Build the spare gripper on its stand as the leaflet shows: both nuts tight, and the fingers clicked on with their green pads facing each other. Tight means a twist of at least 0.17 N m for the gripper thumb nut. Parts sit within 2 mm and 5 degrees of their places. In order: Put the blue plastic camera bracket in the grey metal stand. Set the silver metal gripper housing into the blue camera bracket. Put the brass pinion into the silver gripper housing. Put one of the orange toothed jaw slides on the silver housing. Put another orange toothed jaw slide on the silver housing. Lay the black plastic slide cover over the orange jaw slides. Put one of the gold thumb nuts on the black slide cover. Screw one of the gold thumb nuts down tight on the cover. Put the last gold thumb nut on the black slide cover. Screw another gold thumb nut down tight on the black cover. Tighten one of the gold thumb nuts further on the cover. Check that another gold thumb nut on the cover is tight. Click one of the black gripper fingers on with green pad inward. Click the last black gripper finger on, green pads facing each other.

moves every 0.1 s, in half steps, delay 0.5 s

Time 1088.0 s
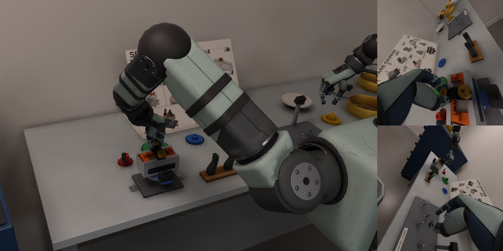C531 R619630513500600500400500496010t512523604i512556605m505537562r492534555e695572471 L488650472500600500457500410013t512475604i521451606m505449605r491466553e497557400

L499498497500534500500t504471488r500499498
L502498497502534501500
L502498497502534501500
L502498497500534500500t500471488m499511495r500499499
L502498497499534502500
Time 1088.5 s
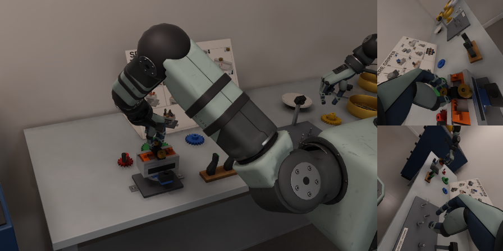C531 R619630513500600500400500496010t512523604i512556605m505537562r492534555e695572471 L488650472500600500452500413013t513476605i522451606m506450605r491466550e497557401

L502498497499534502500
L502498497500534500500
L502498497500532500500t496473488i494517493m500511494r500499499
L500498496500534500500
L500498496500532500500
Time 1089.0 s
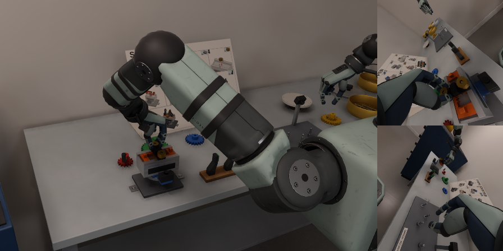C531 R619630513500600500400500496010t512523604i512556605m505537562r492534555e695572471 L488650472500600500425500434012t517475605i523451606m505450605r491464548e495562405

L499498497502520501500t492474488i498519492
L498498499
hold
Lt491474488i496516493
L498498499500502500500
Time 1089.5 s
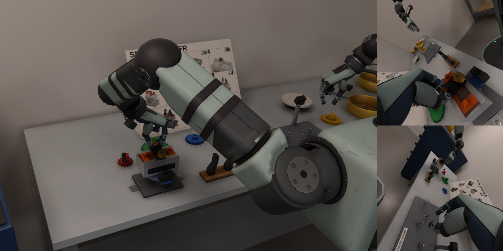C531 R620630513500600500400500496010t512523604i512556605m505537562r492534555e695572471 L489650472500600500409500459011t519474604i518449606m505450605r491463547e494568410

L498498499500510500500t490474488i495514494
L498498499502520501500
L498498499502524501500
L497498501500524500500t489475488m500514493
hold
L496498502502506501500
